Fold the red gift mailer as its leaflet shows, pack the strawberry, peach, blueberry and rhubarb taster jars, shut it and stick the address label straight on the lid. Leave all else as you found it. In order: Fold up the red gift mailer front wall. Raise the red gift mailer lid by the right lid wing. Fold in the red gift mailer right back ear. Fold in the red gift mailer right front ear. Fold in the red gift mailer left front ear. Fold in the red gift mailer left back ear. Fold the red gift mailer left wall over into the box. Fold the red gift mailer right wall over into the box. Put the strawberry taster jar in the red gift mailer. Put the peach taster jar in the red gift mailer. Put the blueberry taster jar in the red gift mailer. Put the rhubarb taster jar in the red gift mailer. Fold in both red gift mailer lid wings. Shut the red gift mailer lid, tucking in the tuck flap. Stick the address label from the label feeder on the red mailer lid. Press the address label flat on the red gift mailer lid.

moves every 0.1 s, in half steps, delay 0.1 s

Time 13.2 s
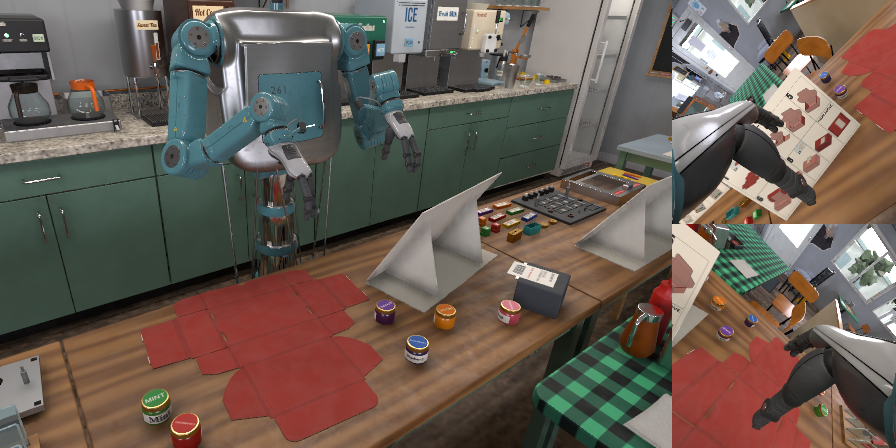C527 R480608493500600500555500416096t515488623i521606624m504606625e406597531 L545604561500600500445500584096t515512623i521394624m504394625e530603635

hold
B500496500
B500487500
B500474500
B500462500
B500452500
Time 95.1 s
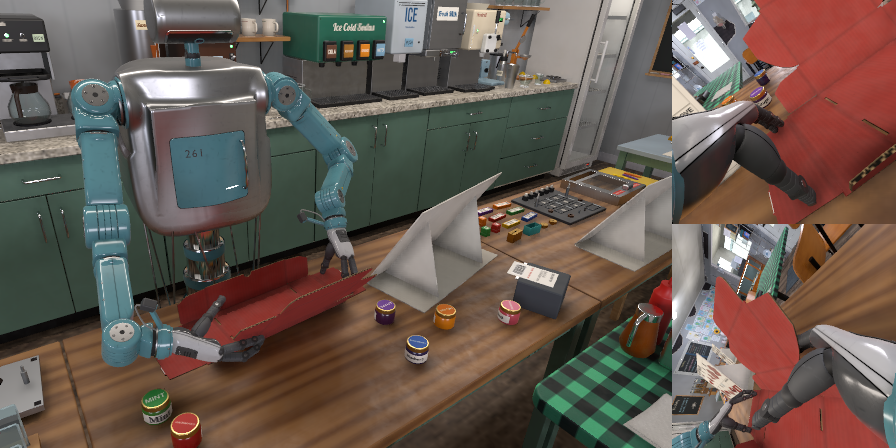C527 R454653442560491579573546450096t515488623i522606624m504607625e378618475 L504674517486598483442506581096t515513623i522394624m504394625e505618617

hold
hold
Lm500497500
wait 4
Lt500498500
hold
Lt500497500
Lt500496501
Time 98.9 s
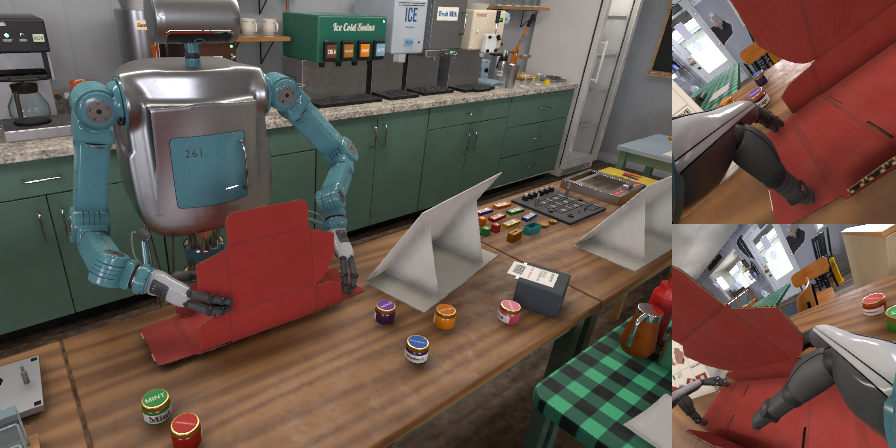C527 R437649465575532558557514419096t515488623i521604624m504608625e345638515 L503674517485598484443505582096t514512622i522394624m506393625e506617617

Ri500495501 Lt503495502m496505501
Ri500494502
Ri500495501
Rm500498500 Lt503495501m496504501
Ri500496501
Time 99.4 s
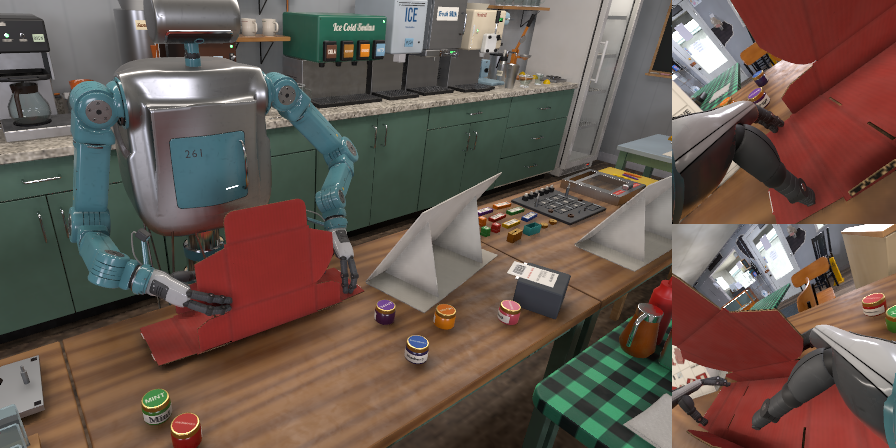C527 R437649465575532559557514419096t515488623i521599626m504605626e345638515 L503674517486598484443505582096t514513622i522394624m505394625e506617617

Ri500496501m500499500
Lt504495501
Ri500495501m500501500
Lm497504501
Rm500502500
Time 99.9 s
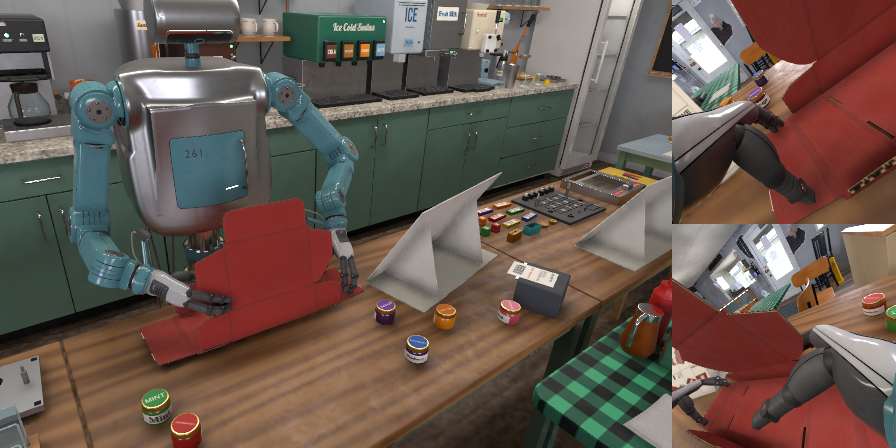C527 R437649465574532559558514419096t515488623i521598626m504605626e345638515 L503674517486598484443505582096t515512622i522394624m504394625e506617617

Ri500497501
hold
hold
Ri501497500
Ri501498500 Lt504495501
Ri501499500 Lm497503502
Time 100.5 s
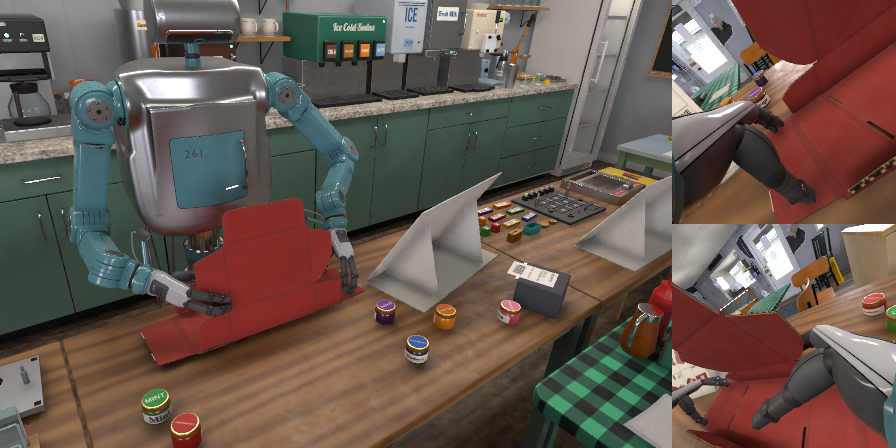C527 R437649465574532559558514419096t515488623i521597626m504606626e345638515 L503674517486598484443505582096t515512622i522394624m504394625e506617617

Ri500499500
hold
L502520504m497503501
Ri500498501
Ri500497501
Lm497503500
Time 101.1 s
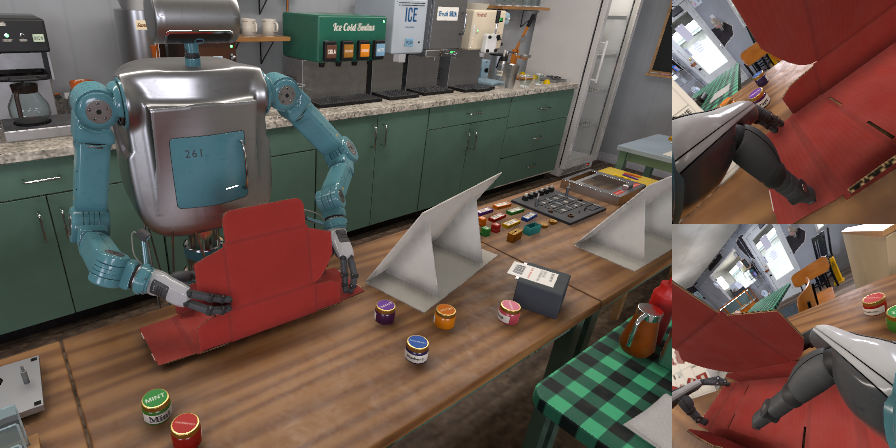C527 R437649465574532559558514419096t515488623i521598626m504606626e345638515 L503674517486598484443506582096t516512622i522394624m504394626e506617617

hold
hold
hold
Ri499497500
Ri499498500 Lm498502501
Ri499497501
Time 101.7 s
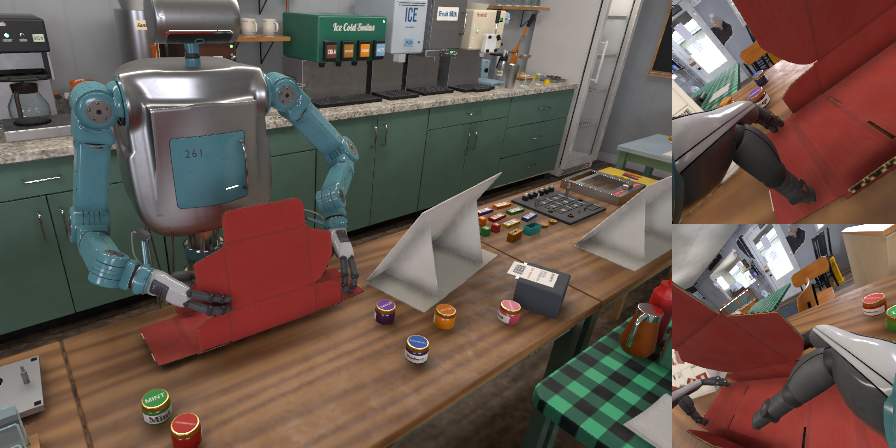C527 R437649465574532559558514419096t515488623i521597626m504606626e345638515 L504674517485598484443505582096t516512622i522394624m504394625e506617617

Ri500496501
Ri500496501
Ri501499500 Lt502495501
hold
hold
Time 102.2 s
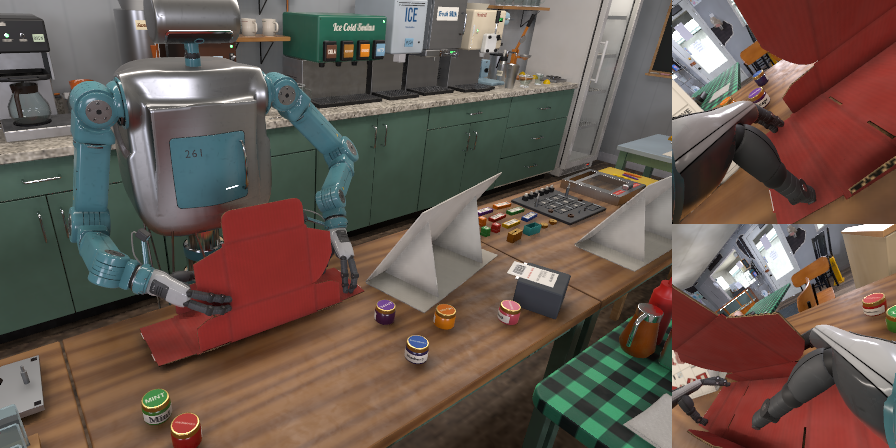C527 R437649465574532559558514419096t515488623i520596626m504606626e345638515 L504674517485598484443505582096t516511622i522394624m504394625e506617617

Ri500499500 L500524502
Ri500499500 L500530502
hold
hold
hold
L500530504
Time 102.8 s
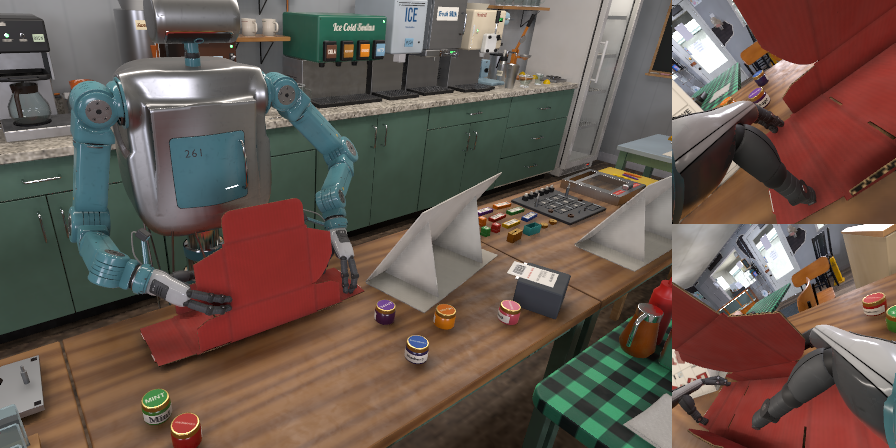C527 R437649465574532559558514419096t515488623i521597626m504606626e345638515 L504674517486598484443505582096t516512622i522394624m504395625e506617616

Lm497501501
Ri500498501 Lt502494502
R500500502500502500500i500497501
R493500511500504500500e482496514 Lm497500501
R486500517502506500500 Lm498499501
R484498518502506500500i500498500e466494519
R486500521500508500500 Lm498498501
R488504523498512500500 Lt502494501
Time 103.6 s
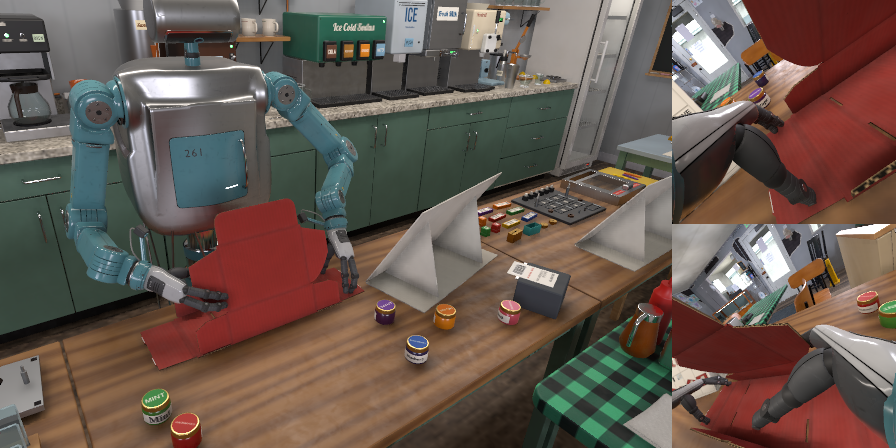C527 R434649468577531556555515417096t515488623i521597626m504606626e341637519 L504674517486598484443506582096t515513622i522394624m504395625e506617616

R489506525498518498500i500497501e482496554 Lm498498501
R491508525496518498500 Lm498498501
R494508519496516498500e483492545 Lm498498501
R497504510i500500499m500498500
Ri500501499
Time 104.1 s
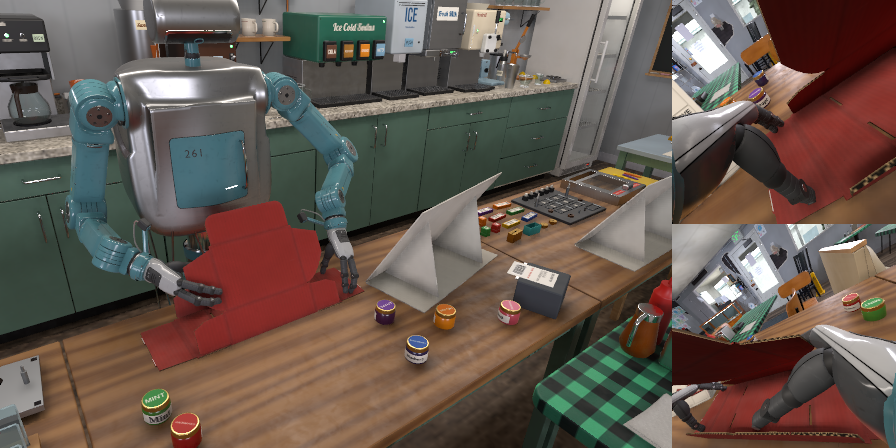C527 R431650474584532544543511410096t515488623i521595627m504608625e336636531 L503674517486598484443505582096t515512622i522394624m504394626e506617616

Ri500501500 Lm498498500
Ri500504500m499497500
Ri500507499
Ri500508498
Lm498497500
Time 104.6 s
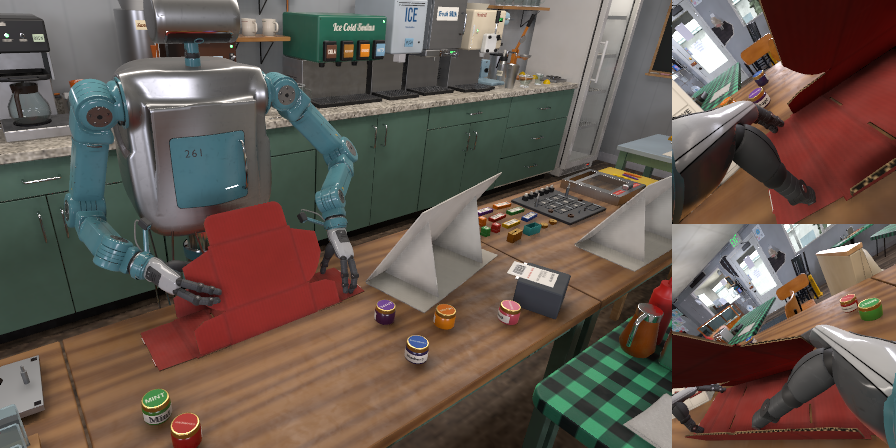C527 R431650474584531543542511410096t515488623i521601626m504607625e335635532 L504674517486598484443505582096t515512622i522394624m504394625e506617616

Rm500497500
hold
hold
Rm499497501
Lm498497501
hold
Rm500497501
hold
hold
Rm500497500
hold
hold
Lm498496500
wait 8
Lm498496499
hold
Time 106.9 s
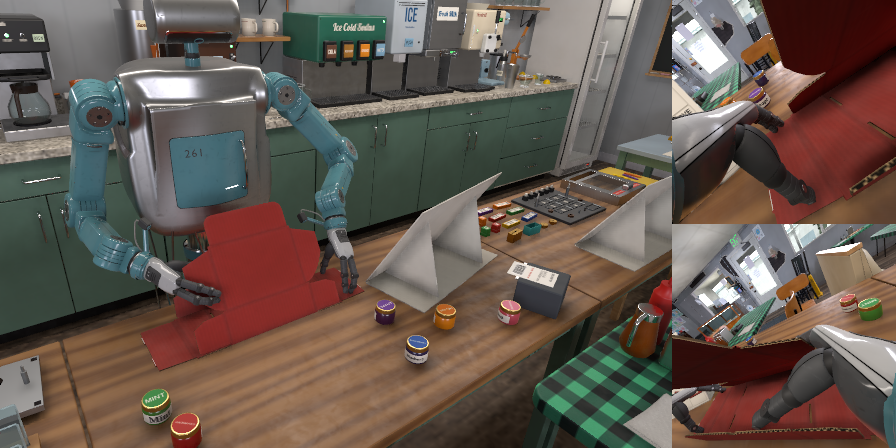C527 R431650474584531543542511410096t515488623i521606624m504606625e335635532 L503674517486598484443505582096t515512622i522394624m504394625e506617616

hold
Rm499498501
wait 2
Lm498496501
hold
R502502500502502500500
R499506508502508498500e486494515
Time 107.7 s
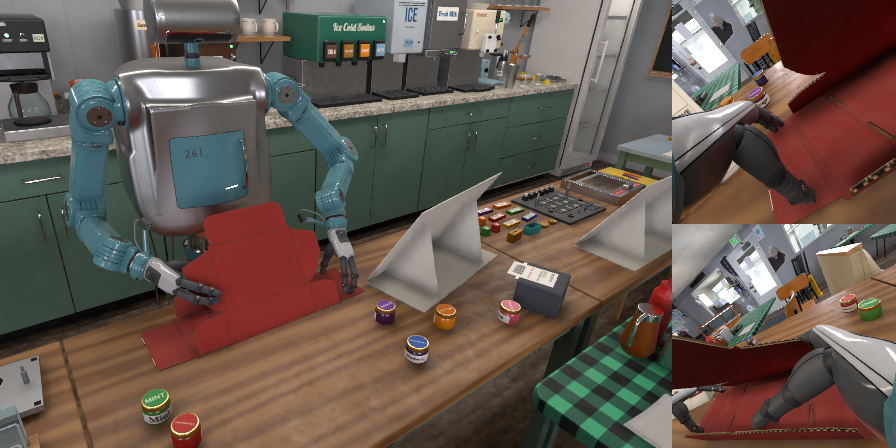C527 R431650474584531543542511410096t515488623i521606624m504606626e335635532 L503674517486598484443505582096t515512622i522394624m504394625e506617616

R496510518503514494500m500497500e475486526
R494514523503518492500e469482531
R494514521505518490500e473484531
R494514521505518488500
R496512520505516488500m500498500
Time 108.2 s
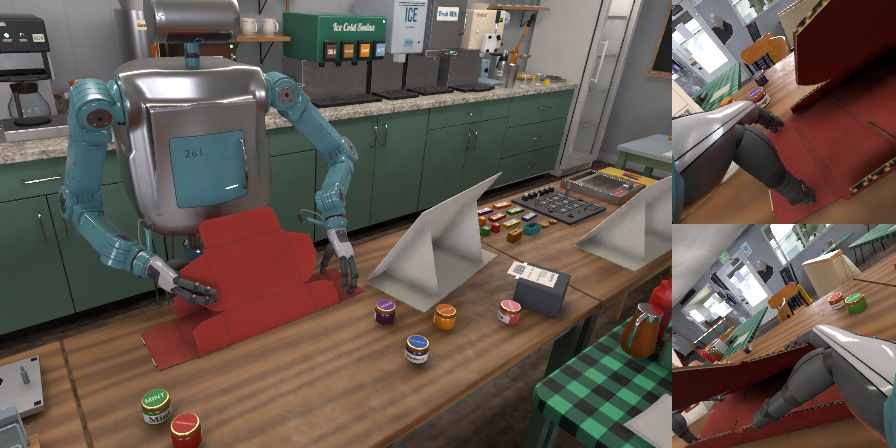C527 R429652479591525532531511405096t515488623i521606624m504606625e330632538 L503674517486598484443505582096t515512622i522394624m504394625e506617616

R499508512505510492500
R502504504502504498500
Lm498496500
hold
hold
R502502498
hold
hold
Rm500497501
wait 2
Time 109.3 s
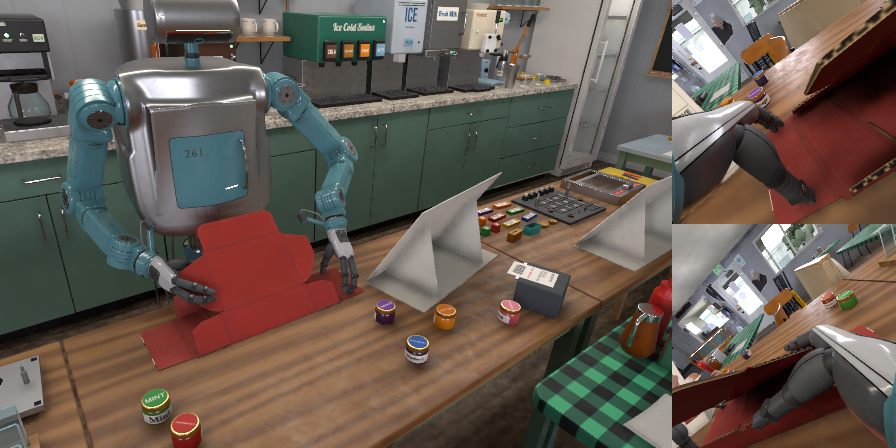C527 R429653480594520527525511404096t515488623i521606624m504606625e329631543 L503674517486598484443505582096t515512622i522394624m504394625e506617616

Rm499497500
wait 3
R506494485497488506500
R511486471497476514500
R514484459496470516500
R517486457496470516500
R519488456499470510500m499500501
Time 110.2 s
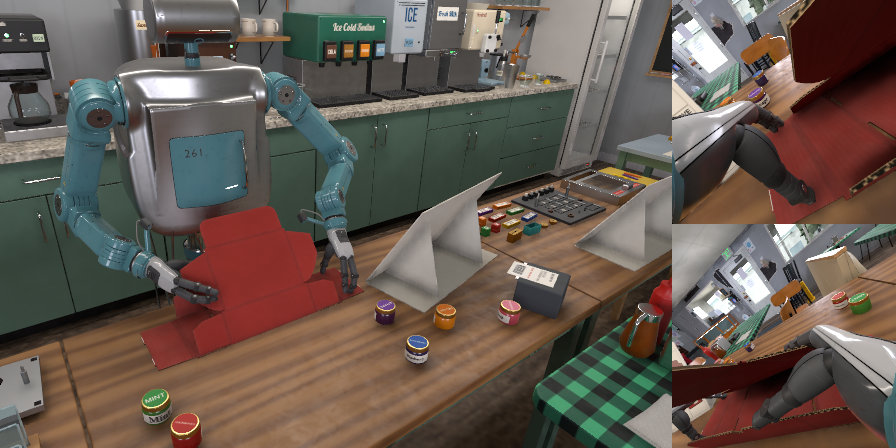C527 R430651476588527539537511408096t515488623i521606624m504604625e329633532 L503674517486598484443505582096t515512622i522394624m504393625e506617616

R521492452505468507500
R524494448512468503500m500501500
R526496448516472502500m500501500
R526498448520476500500m501502499
R526498446524478501500
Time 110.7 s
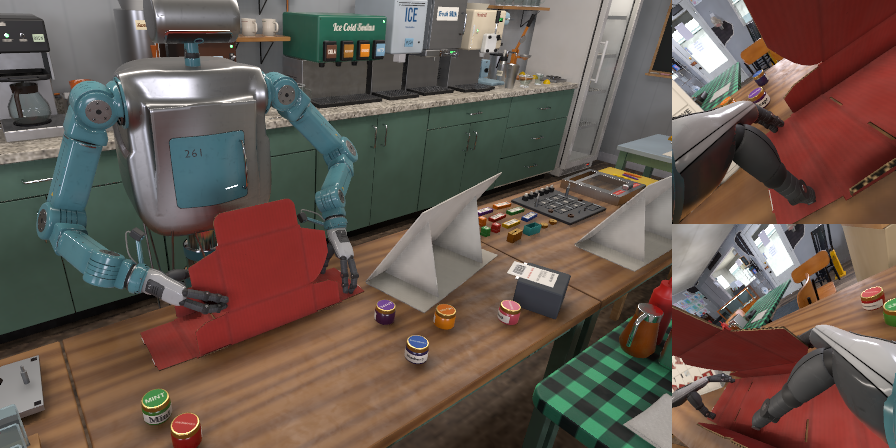C527 R434648465572528563560519423096t515488623i521606624m504605626e334633505 L503674517486598484443505582096t515512622i522394624m504393625e506617616

R528498447526488501500
R527500451524498501500 Lm497497500
R519502470516504502500
R509502487
hold
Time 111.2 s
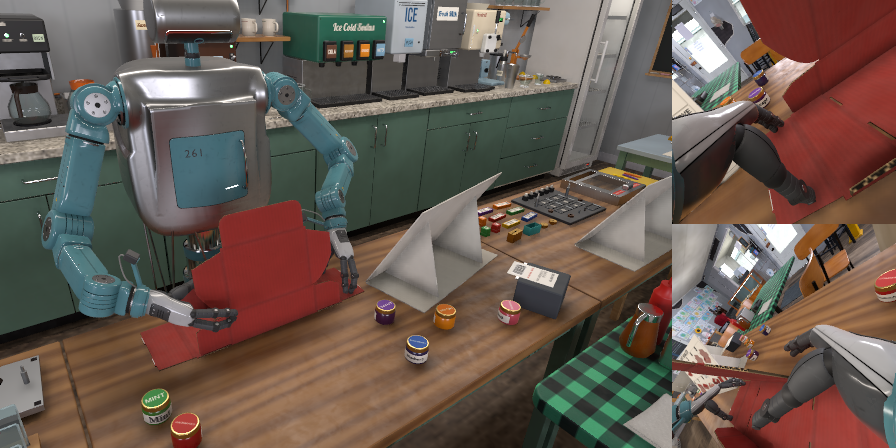C527 R440647454566513574567533434096t515488623i521606624m504607625e346631491 L503674517486598484443505582096t515512622i522394624m504393625e506617616

R502502498500500500500
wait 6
Lm498497500
hold
hold
hold
hold
Lm498498500
hold
hold
R509510493492510497500
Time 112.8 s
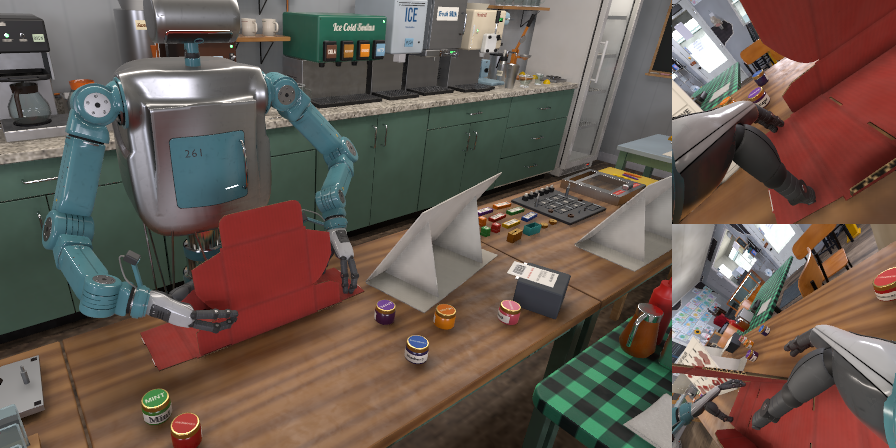C527 R440647454566513574567533434096t515488623i521606624m504607625e346631491 L503674517485598484443505582096t515512622i522394624m504393625e506617616

R515516490483522494500 Lm498498501
R519518490479528492500
R519518490479528492500
R519520488481526492500
R519518488481526492500
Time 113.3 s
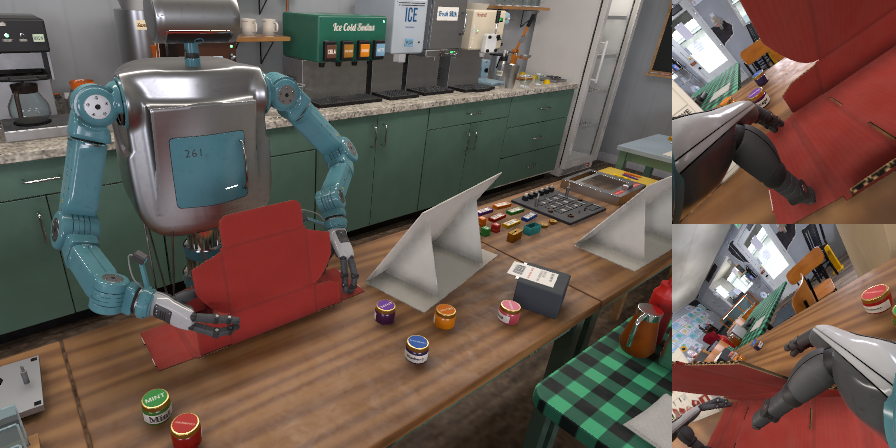C527 R443651452579518559556520419096t515488623i521606624m504607625e347634499 L503674517486598484443505582096t515512622i522394624m504393625e506617616

R522512484485522494500
R527506477488516497500
R530500467494508497500
R530494461
R531492457
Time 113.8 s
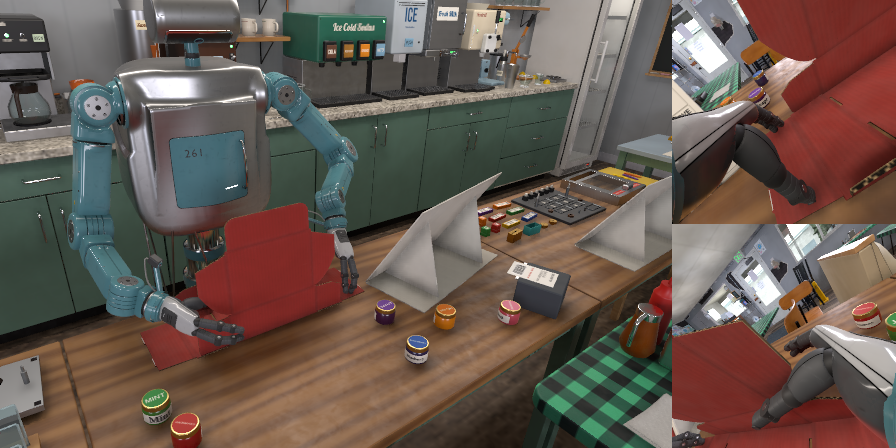C527 R449653446588521543542507410096t515488623i521606624m504607625e353636504 L503674517486598484443505582096t515512622i522394624m504393625e506617616

R533494457
R534500459e530484459
R530504461
R519504472e513486471
hold
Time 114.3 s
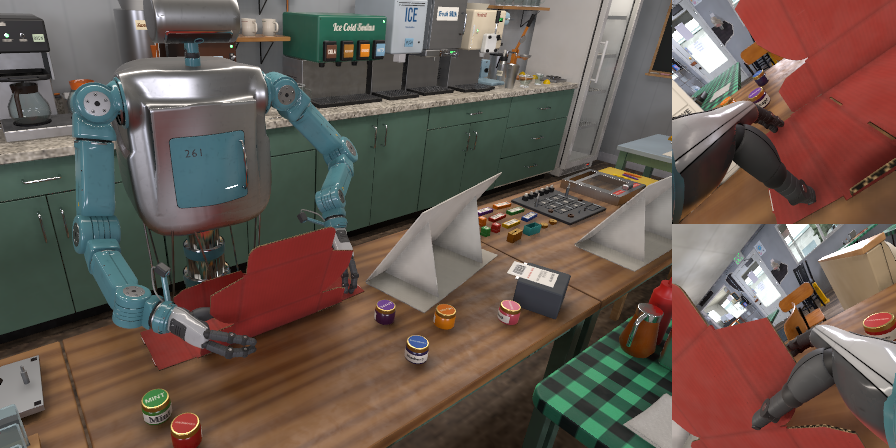C527 R457651436588520543543507410096t515488623i521606624m504607625e361633494 L504674517486598484443505582096t515512622i522394624m504393625e506617616

hold
Lm498499501
hold
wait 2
R504506496
R505506494
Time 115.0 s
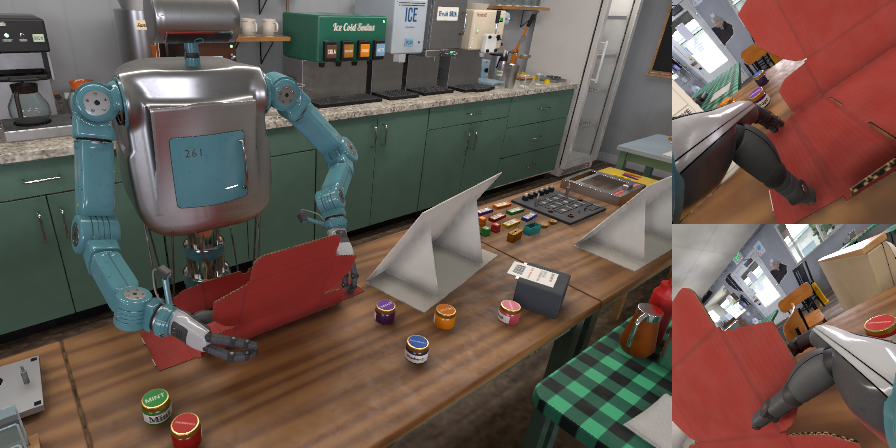C527 R457651434588520543542507410096t515488623i521606624m504607625e361632492 L504674517486598484443505582096t516512622i522394624m504393625e506617616

Lt501495501
Lm498499500
hold
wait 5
R490500515
R479500532
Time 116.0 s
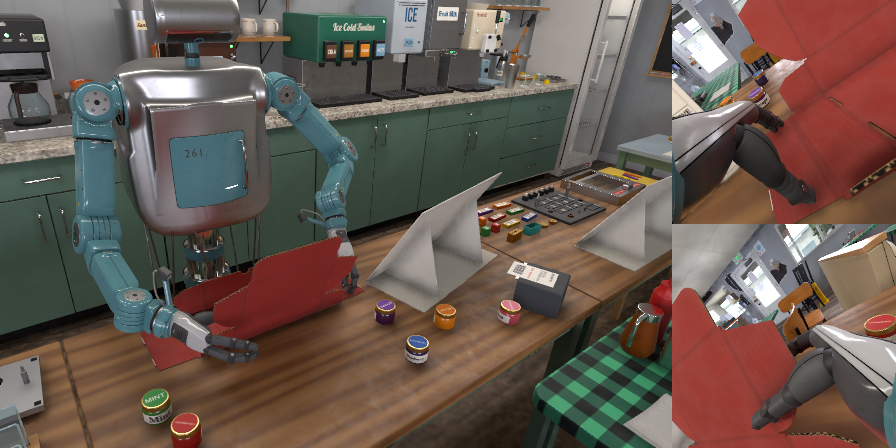C527 R458652434588520543542507410096t515488623i521606624m504607625e362632492 L504674517486598484443505582096t515512622i522394624m504393625e506617616

R472502539
R472506539
R472508539500500500500
R474510536
R484508522 Lm497499501
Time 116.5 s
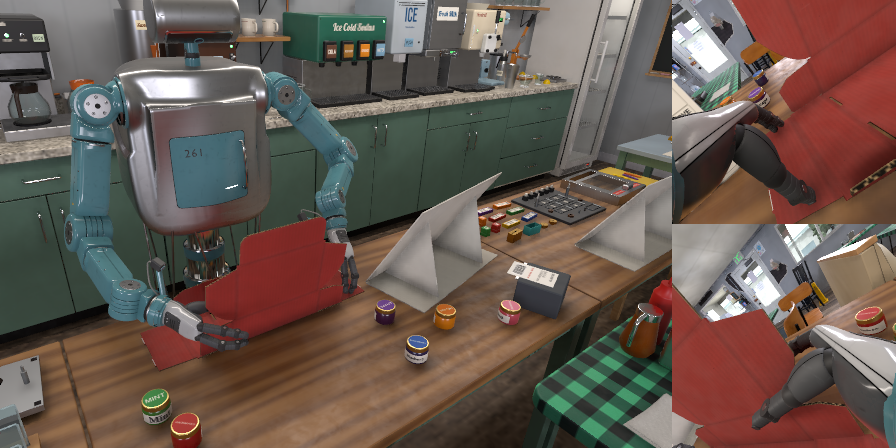C527 R451652443588521542542507409096t515488623i521606624m504607625e352635500 L504674517485598484443505582096t515512622i522394624m504393625e506617616

hold
hold
Lm498500501
hold
hold
Lt501495501
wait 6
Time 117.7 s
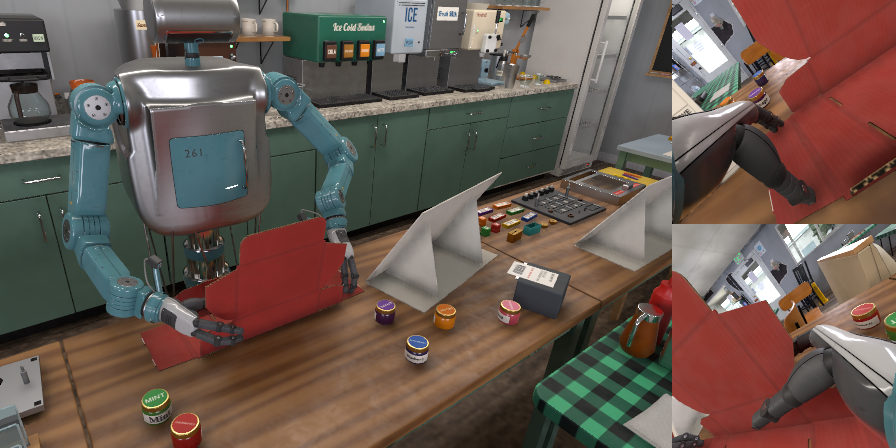C527 R448653446588520542542506410096t515488623i521606624m504607625e350636503 L503674517486598484443505582096t515512622i522394624m504393625e506617616

Lm498500502
hold
Lt500495501
Lm498500501
hold
R502502498 Lm498500500
R490506495505496507500
R473512489511490513500
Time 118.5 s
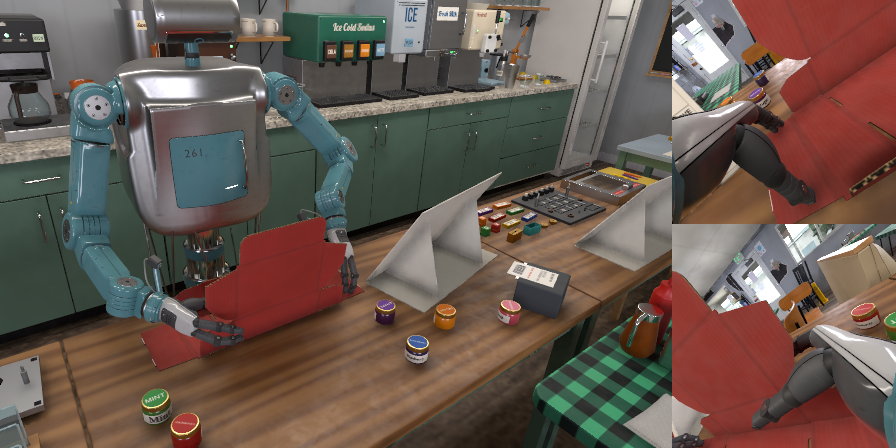C527 R448653447588521543542507410096t515488623i521606624m504607625e350636503 L503674517486598484443505582096t515512622i522394624m504394626e506617617

R463514488514488518500
R461514490516486518500
R463514490516486518500
R463516490514486518500
R470520501514490522500
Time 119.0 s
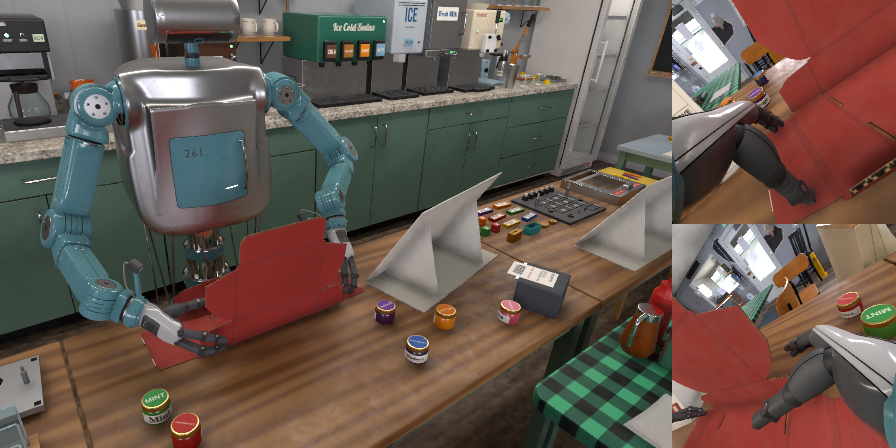C527 R438657445579527555550525417096t515488623i521606624m504607625e343632495 L503674517486598484443505582096t515512622i522394624m504393625e506617616

R480524514513498528500
R485522525509502529500
R483518530507504527500
R481508532504504519500 Lm499500500
R480500534503502512500
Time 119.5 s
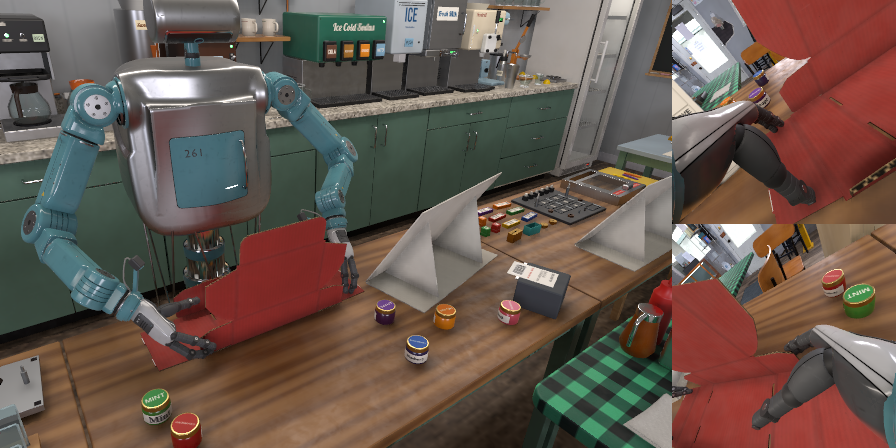C527 R431662450571538559542543421096t515488623i521606624m504607625e335628492 L503674517486598484443505582096t515512622i522394624m504393625e506617616

R484496539503502510500
R489494543503502508500 Lm499501501
R497494544503504506500
R503494545503508506500
R511496545503512506500m500498501
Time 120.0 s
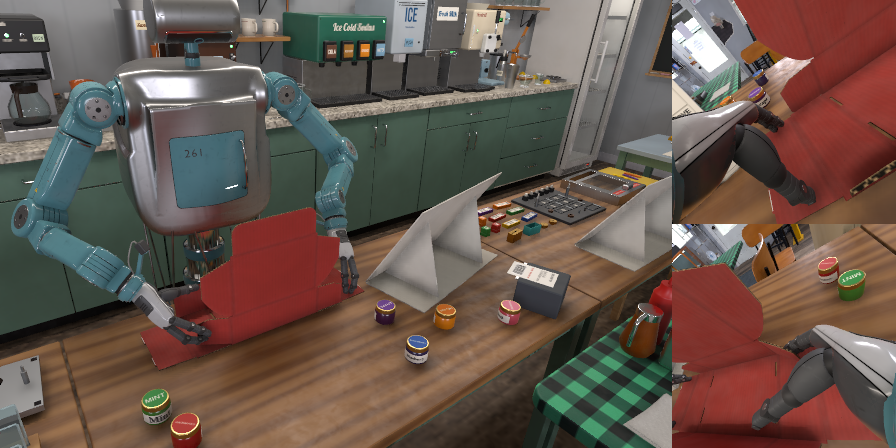C527 R428661461570542557536548420096t515488623i521606624m504608625e327627497 L504674517485598484443505582096t515512622i522394624m504393625e506617616

R517496546503514506500m500497501 Lm498501502
R524498543503516506500
R528498539501518506500
R535498534503518506500
R539498528505520509500m500501500
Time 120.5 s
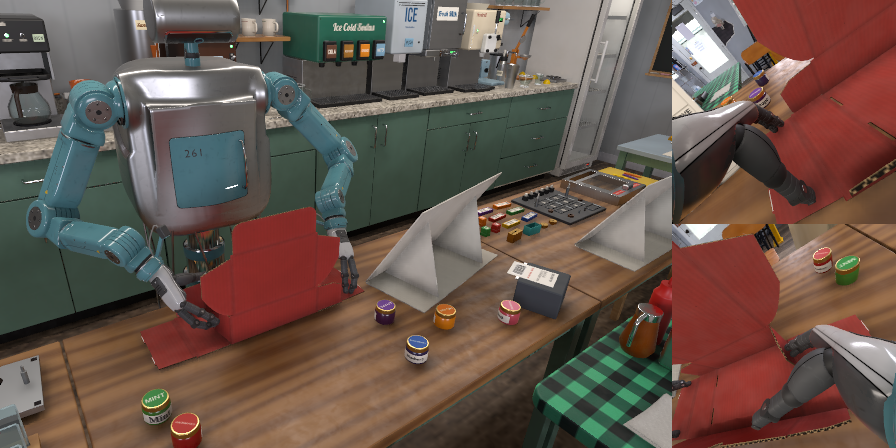C527 R433660472576545547521551417096t515488623i521607624m504606625e329631507 L504674517486598484443505582096t515512622i522394624m504394625e506617616

R542496522505518507500m500501500
R544496519504514504500i501498501
R533498511502508502500
R518500504500504500500i501497501
hold
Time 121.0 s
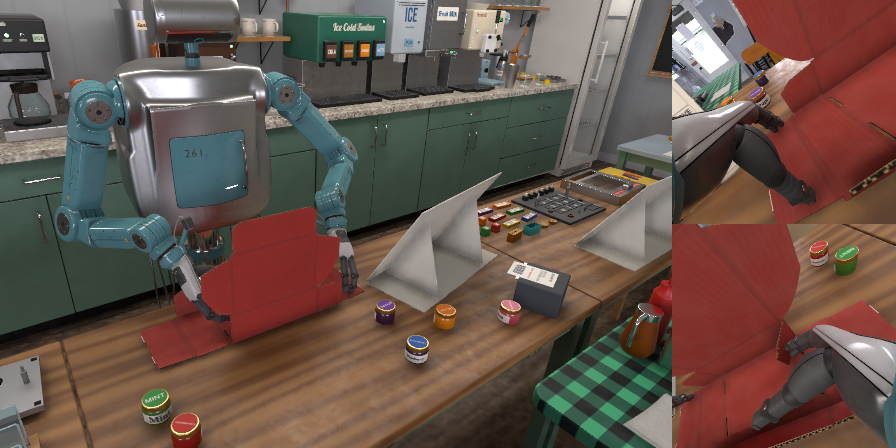C527 R442659476579547539508554416096t515488623i521607624m504606626e340637516 L504674517486598484443505582096t515512622i522394624m504394626e506617616

hold
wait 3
Lm498501500
Ri500499500
hold
R496502498500498500500
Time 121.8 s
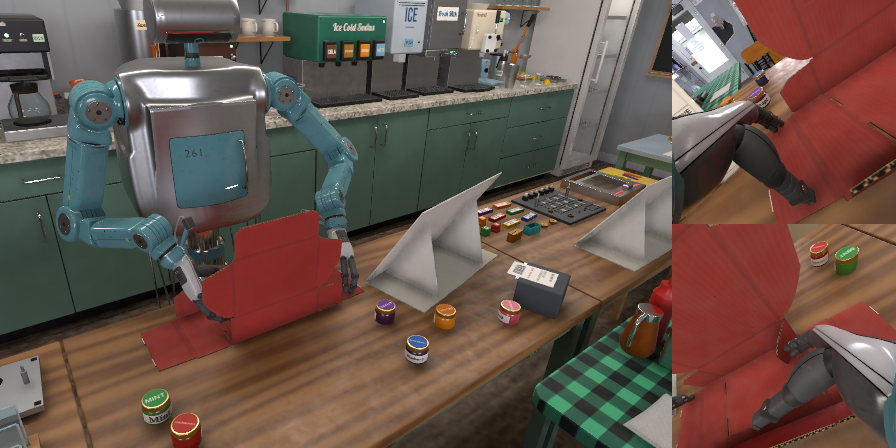C527 R442659476580547538508554416096t515488623i521605624m504606626e340637516 L504674517486598484443505582096t515512622i522394624m504393625e506617616

R481502490500492500500
R466504480498486498500e452480461
R459504472497482494500
R459502466495482491500i500501500 Lm498501502
R463494466497488494500
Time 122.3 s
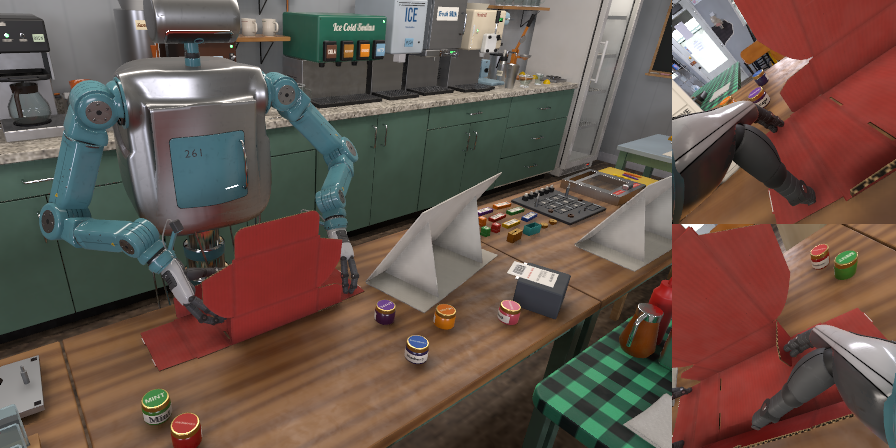C527 R436659473577546544516553417096t515488623i521604624m504606626e332633510 L504674517485598484443505582096t515512622i522394624m504393625e506617616

R471490471498496496500i500501500
R486492482 Lm499501501
R497498492
hold
R502502498
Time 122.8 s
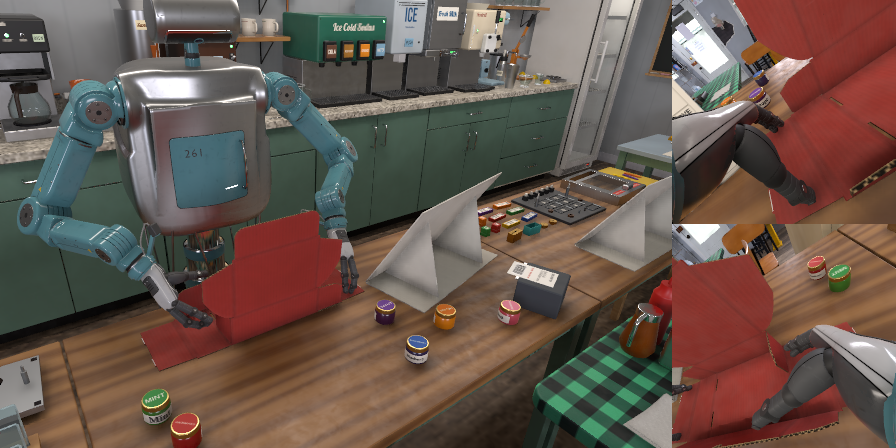C527 R429657468576544547523550417096t515488623i521606624m504606626e325629505 L504674517486598484443505582096t515512622i522394624m504394625e506617616

hold
hold
hold
R504502500
hold
hold
Lm498501501
hold
hold
hold
hold
hold
Lm498502501
hold
hold
hold
hold
hold
Lt500494501
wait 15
Lt499494501
hold
Lm498503501
hold
hold
hold
hold
R496490502486492501500
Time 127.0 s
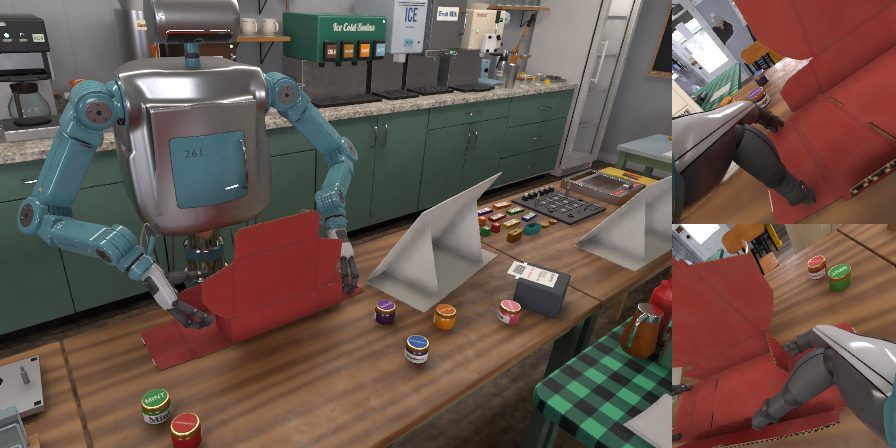C527 R429657468576544547522550417096t515488623i521606624m504606626e325629505 L503674517486598484443505582096t515512622i522394624m504393625e506618616

R492482503474484503500
R490478503467480505500 Lm499503501
R492478503466482502500
R492478503466482502500
R490478503466482502500
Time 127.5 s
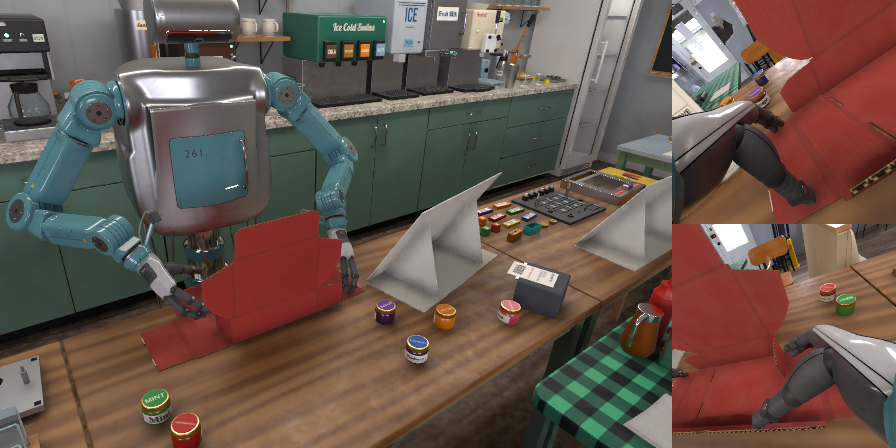C527 R426653469569557544533529410096t515488623i521606624m504606626e321626503 L504674517486598484443505582096t515512622i522394624m504393625e506617616

R490478501465480504500
R492480503465482504500
R494480503468482503500
R494480503468482503500 Lm498503502
R492480503465480504500
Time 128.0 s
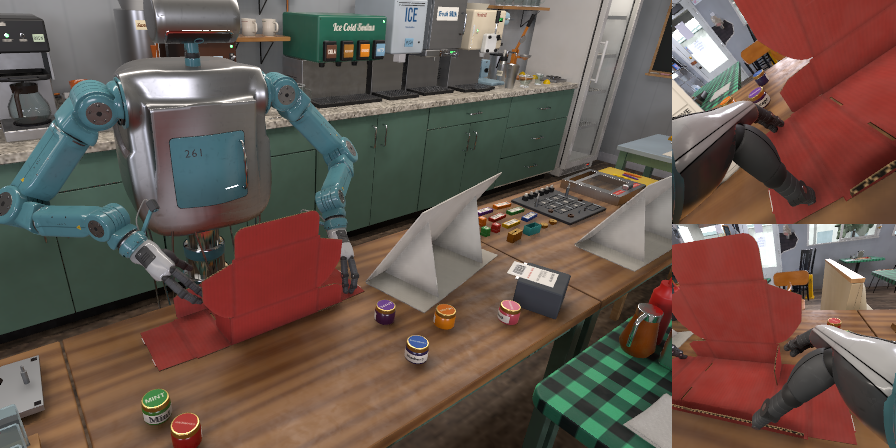C527 R423647470560572535548503412096t515488623i521606624m504606626e315621501 L504674517485598484443505582096t515512622i522394624m504393625e506618616

R491482505465482504500
R493492507468482503500
R497502510468482503500
R497510510466482502500
R499510512465482504500
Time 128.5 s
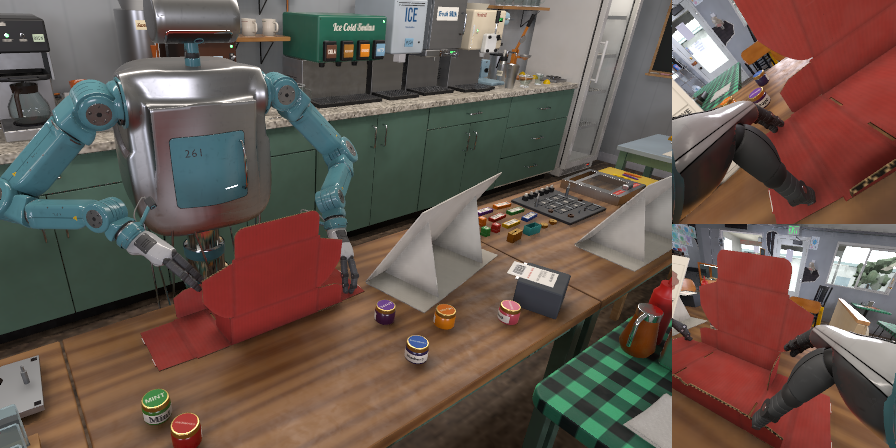C527 R421645471553582520562478424096t515488623i521606624m504606626e310617500 L504674517486598484443505582096t515512622i522394624m504393625e506618616

R499512514467482505500
R499510512468482503500 Lm499504501
R497512514468480503500
R497512512465482504500
R501520512465482504500 Lt500494502
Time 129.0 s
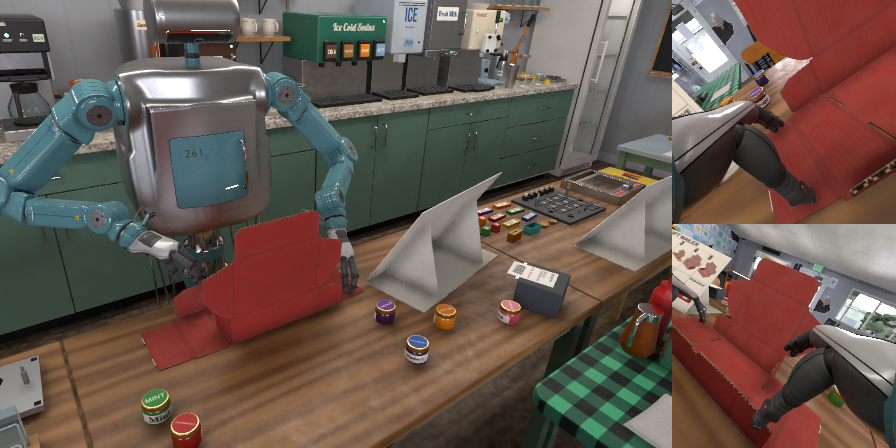C527 R419648474549587502574460445096t515488623i521606624m504606626e307614501 L504674517486598484443505582096t515512622i522394624m504393625e506618616

R505532513468482503500
R511556507468482503500
R517574506470484503500
R516554504482490502500
R508522501494496501500 Lm498502502
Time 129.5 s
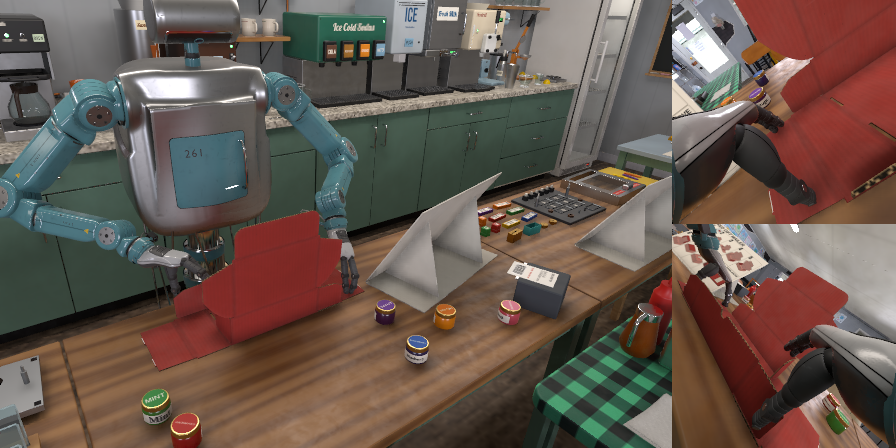C527 R421660476547587484581450470096t515488623i521606624m504606626e309617505 L504674516486598484443505582096t515513622i522394624m504395625e506618616

hold
R500500498
hold
hold
R516498486500490500500 Lt499494501
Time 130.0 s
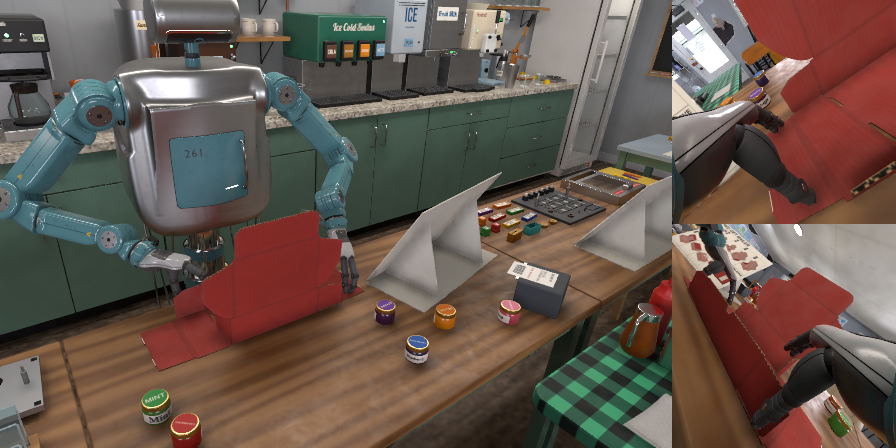C527 R421661476547587483582450471096t515488623i521606624m504606626e310618505 L504674517486598483443506582096t515512622i522394624m504394626e506618616

R529496473500480500500 Lm499502501
R538496468500474500500 Lm499502501
R539496474500474500500
R542498480500476500500
R545498489502476500500
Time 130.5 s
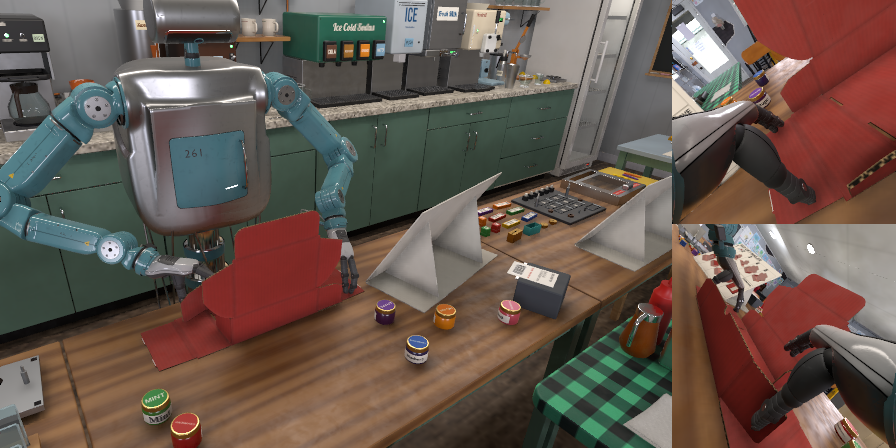C527 R429660471550586492585450487096t516486623i521606624m504606626e315612486 L504674517486598484443505582096t515512622i522394624m504394626e506618616

R547498495502478500500 Lm499502501
R546498501500478500500t499502501
R545498509500480500500t499503501
R543498515500480502500 Lm499502500
R542498522500482500500
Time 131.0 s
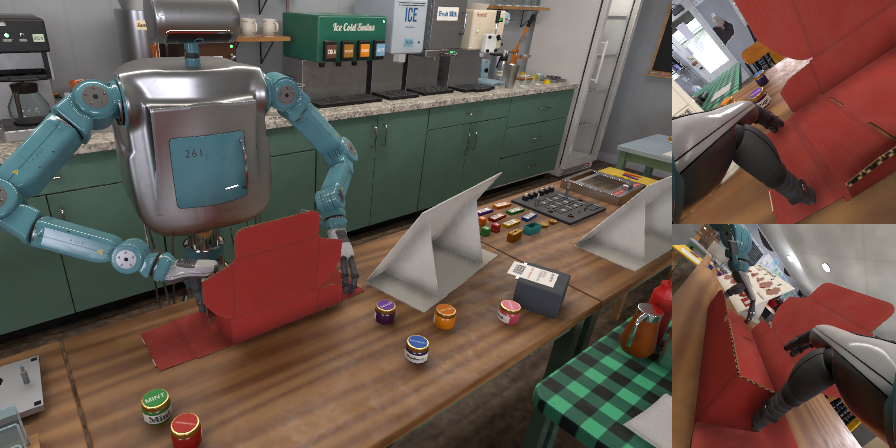C527 R440660472550587501586450503096t515486623i521606624m504606626e327605469 L504674517486598484442505582096t515512622i522394624m504394626e506618616

R537498526500482500500t499503501
R533502532502484500500
R527502531500486500500
R516502522500490500500
Rt501502501 Lm498502502
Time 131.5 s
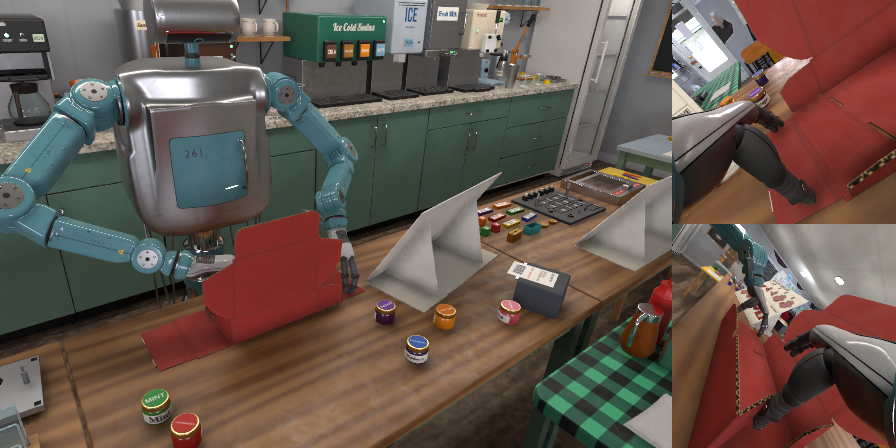C527 R448660479550586508585450516096t514488623i521606624m504606626e339601461 L504674517485598484442505582096t515512622i522394624m504394625e506618616

hold
hold
R504502498
Rt502501501
hold
Lm499502501
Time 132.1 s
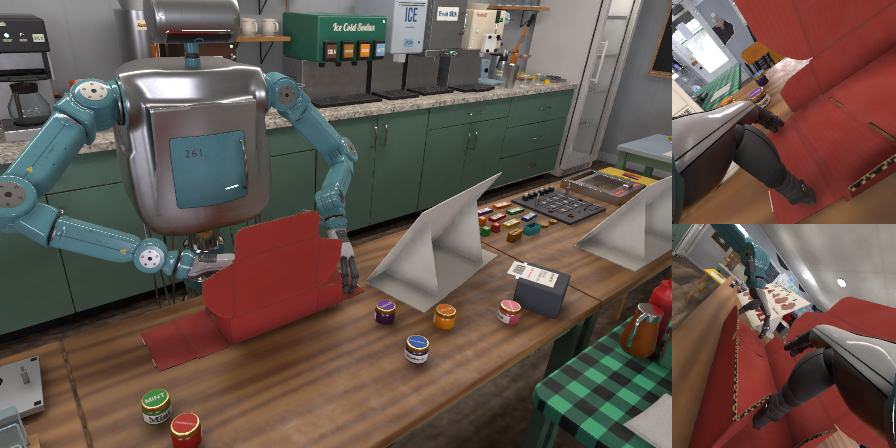C527 R448659480549587509585450517096t515488623i521606624m504606626e340600460 L504674517486598484443505582096t515512622i522394624m504394625e506618616

hold
R497502492500504500500
R486500476500510500500t501500500
R476500463502516500500
R470500461502520500500
